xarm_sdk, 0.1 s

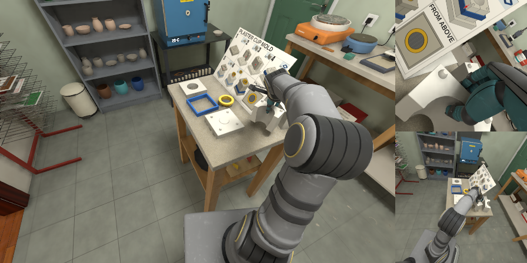R 520 -200 111, 0 0 -100, 65 -76 0, 17, tips 13 24 104, 17 53 105, 3 54 105. Base. Head -5 49. Camera 17 152 581, 65 -5 -76, -8 -100 0
arm.set_servo_cartesian([520.2, -199.6, 111.4, -180.0, -0.1, 40.4])
arm.set_gripper_position(183)
arm.move_thumb(13.1, 23.5, 104.2)
arm.move_index(17.4, 53.2, 105.0)
arm.move_middle(3.1, 53.8, 104.7)
base.move(0.0, 0.0, 0.0)
head.move(-4.7, 49.2)

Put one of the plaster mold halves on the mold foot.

arm.set_servo_cartesian([520.1, -199.7, 116.1, -179.9, -0.1, 40.4])
arm.set_gripper_position(25)
arm.move_thumb(14.9, 41.4, 98.2)
arm.move_index(16.9, 39.9, 100.3)
arm.move_middle(3.3, 48.3, 102.7)
base.move(0.1, -0.1, 0.0)
head.move(-4.8, 49.3)
